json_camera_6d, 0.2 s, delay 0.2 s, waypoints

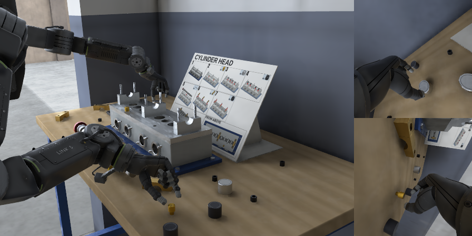R -15 171 790, 55 72 -42, 76 -21 62, 16, tips 13 20 104, 12 59 106, 5 37 62, -8 34 55, -18 33 49. L -71 -90 1525, 4 95 30, -75 22 -62, 36, tips 12 -6 105, 12 -73 105, 5 -36 62, -8 -33 55, -18 -32 50. Base. Camera 442, -3 -95 -30
{"right": {"position": [-0.015, 0.171, 0.790], "rotation": [-0.354, 0.658, 0.664, 0.758, -0.213, 0.616], "gripper": 0.016, "thumb": [0.013, 0.020, 0.104], "index": [0.012, 0.059, 0.106], "middle": [0.005, 0.037, 0.062], "ring": [-0.008, 0.034, 0.055], "little": [-0.018, 0.033, 0.049]}, "left": {"position": [-0.071, -0.090, 1.525], "rotation": [0.658, 0.203, -0.725, -0.752, 0.223, -0.620], "gripper": 0.036, "thumb": [0.012, -0.006, 0.105], "index": [0.012, -0.073, 0.105], "middle": [0.005, -0.036, 0.062], "ring": [-0.008, -0.033, 0.055], "little": [-0.018, -0.032, 0.050]}, "base": [0.000, 0.000, 0.000]}

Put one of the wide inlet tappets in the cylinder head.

{"right": {"position": [-0.014, 0.162, 0.787], "rotation": [-0.494, 0.432, 0.755, 0.757, -0.213, 0.617], "gripper": 0.021, "thumb": [0.012, 0.016, 0.104], "index": [0.012, 0.063, 0.106], "middle": [0.005, 0.037, 0.062], "ring": [-0.008, 0.034, 0.055], "little": [-0.018, 0.033, 0.049]}, "left": {"position": [-0.070, -0.090, 1.526], "rotation": [0.658, 0.203, -0.725, -0.752, 0.223, -0.620], "gripper": 0.035, "thumb": [0.012, -0.006, 0.105], "index": [0.012, -0.073, 0.105], "middle": [0.005, -0.036, 0.062], "ring": [-0.008, -0.033, 0.055], "little": [-0.018, -0.032, 0.050]}, "base": [0.000, 0.000, 0.000]}
